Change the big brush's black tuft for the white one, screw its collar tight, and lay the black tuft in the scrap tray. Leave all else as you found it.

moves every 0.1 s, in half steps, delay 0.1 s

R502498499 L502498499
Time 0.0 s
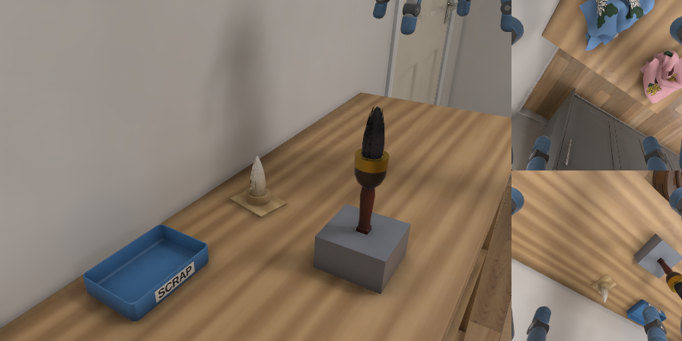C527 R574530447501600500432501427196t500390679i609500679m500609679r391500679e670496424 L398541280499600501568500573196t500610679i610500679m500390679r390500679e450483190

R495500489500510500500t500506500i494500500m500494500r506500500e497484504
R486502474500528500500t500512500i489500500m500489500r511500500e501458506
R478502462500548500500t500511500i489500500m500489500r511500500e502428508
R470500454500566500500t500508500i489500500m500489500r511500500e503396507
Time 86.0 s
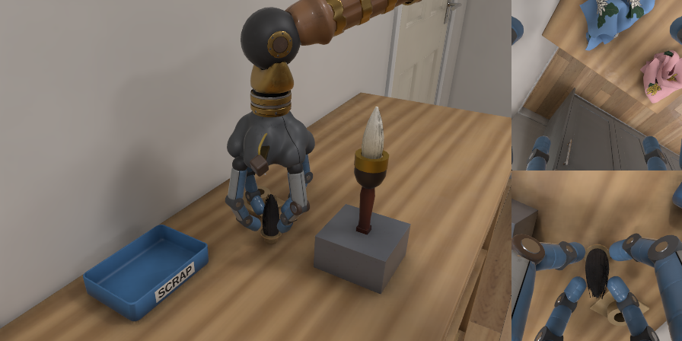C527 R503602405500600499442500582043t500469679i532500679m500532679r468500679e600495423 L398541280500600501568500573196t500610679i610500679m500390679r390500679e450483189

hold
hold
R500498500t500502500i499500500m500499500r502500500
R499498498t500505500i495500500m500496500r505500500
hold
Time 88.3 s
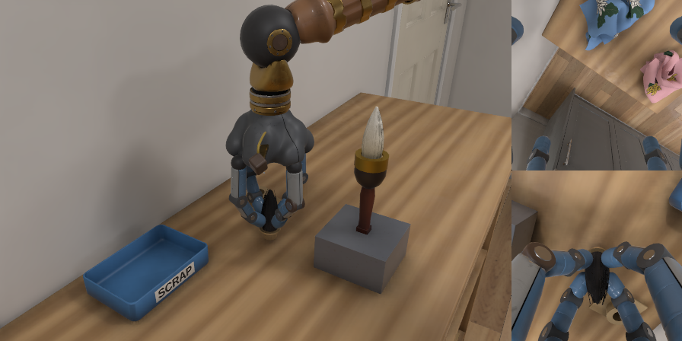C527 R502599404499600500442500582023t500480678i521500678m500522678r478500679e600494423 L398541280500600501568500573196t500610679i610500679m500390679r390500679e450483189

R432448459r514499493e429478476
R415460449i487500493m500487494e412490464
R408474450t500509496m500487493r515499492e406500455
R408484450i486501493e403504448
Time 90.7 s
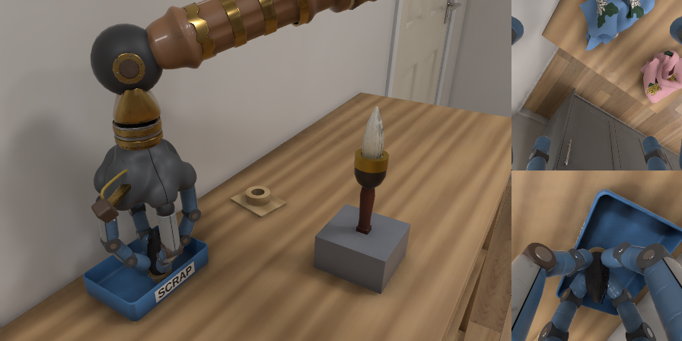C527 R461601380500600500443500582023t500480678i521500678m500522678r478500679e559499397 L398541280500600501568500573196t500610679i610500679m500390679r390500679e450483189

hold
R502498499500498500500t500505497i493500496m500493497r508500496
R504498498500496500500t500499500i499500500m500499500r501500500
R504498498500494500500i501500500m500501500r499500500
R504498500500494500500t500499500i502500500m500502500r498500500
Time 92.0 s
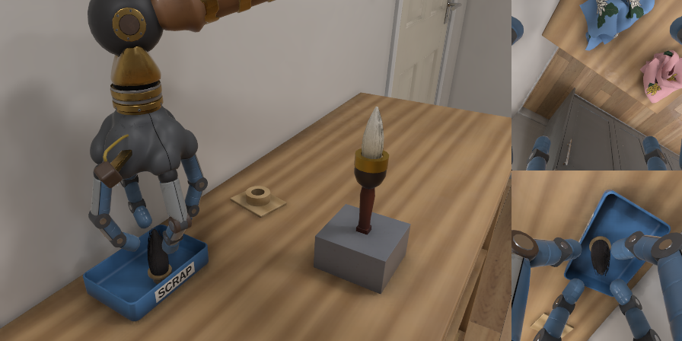C527 R462587378499600499438500578057t500462678i537500678m500538678r463500679e562491401 L398541280500600501568500573196t500610679i610500679m500390679r390500679e450483189

R521406484e507454510
R523410487e509454509 Le496502511
R520420491e506462508
R515428495
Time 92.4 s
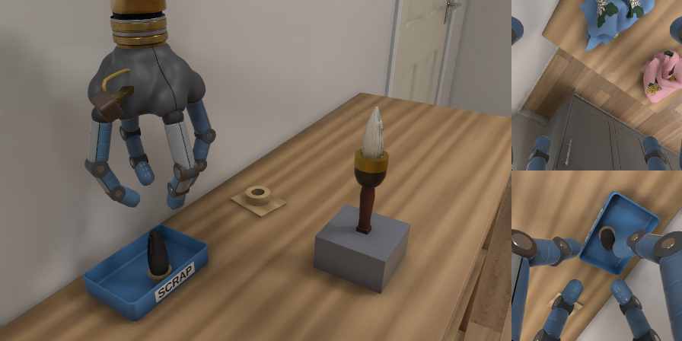C527 R466568375499600500438500578058t500461679i539500679m500538679r461500679e566480406 L398541280500600501568500573196t500610679i610500679m500390679r390500679e450483189

R513446494
R510462493
R505480496
R504492498
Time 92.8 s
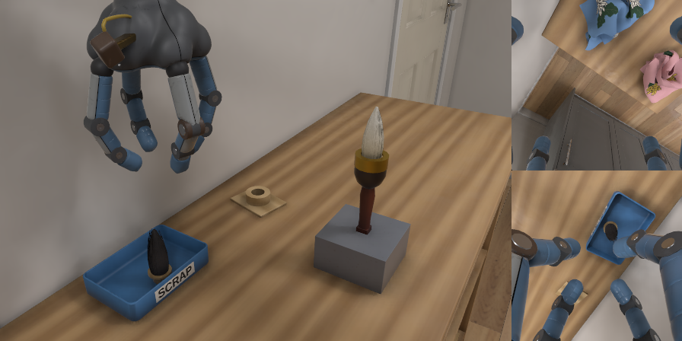C527 R469556374499600499438500578058t500461679i539500679m500538679r461500679e568474407 L398541280500600501568500573196t500610679i610500679m500390679r390500679e450483189

hold
hold
hold
hold
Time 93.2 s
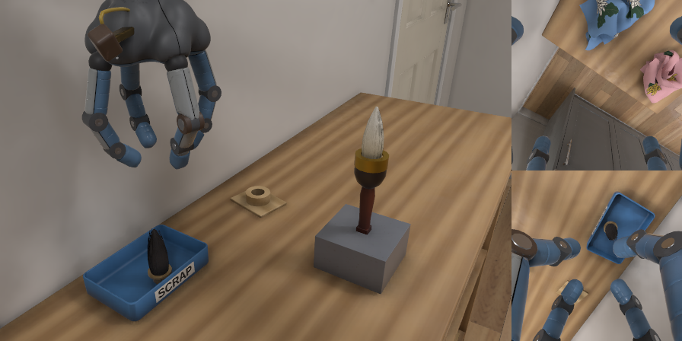C527 R469555374500600499438500578058t500461679i539500679m500538679r461500679e568474407 L398541280500600501568500573196t500610679i610500679m500390679r390500679e450483189

hold
hold
hold
hold
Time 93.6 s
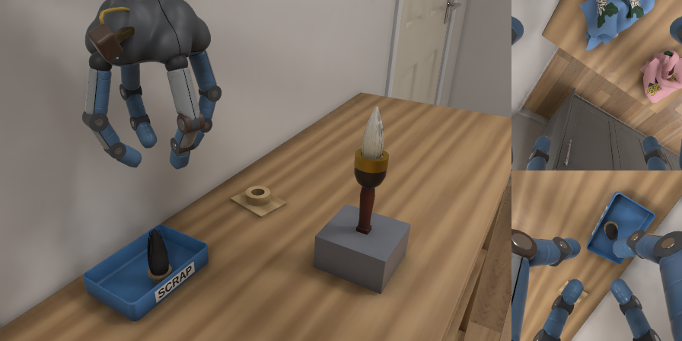C527 R469555374500600499438500578058t500461679i539500679m500538679r461500679e568474407 L398541280500600501568500573196t500610679i610500679m500390679r390500679e450483189

done
